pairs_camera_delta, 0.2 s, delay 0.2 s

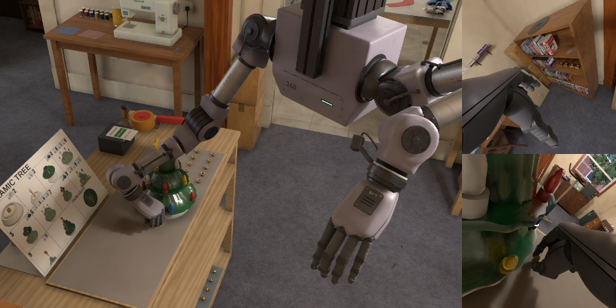R -265 240 1642, -4 80 60, 96 19 -20, 0, tips 14 36 124, 21 58 125, 5 43 70, -11 40 62, -27 38 56. L 191 165 822, -4 80 60, 72 -39 57, 96, tips 15 12 123, 26 -105 124, 5 -106 125, -16 -106 122, -40 -102 103. Base. Camera 2083, 4 -80 -60

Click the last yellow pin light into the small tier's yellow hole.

R: position x=+0 y=-5 z=-4 thumb thumb_x=+2 thumb_y=+9 thumb_z=-3 index index_x=-1 index_y=-8 index_z=-4 middle middle_x=+0 middle_y=+0 middle_z=-5 ring ring_x=+0 ring_y=+1 ring_z=-5 little little_x=+0 little_y=+1 little_z=-3 | base forward=+0 left=+0 turn_left=+0.0
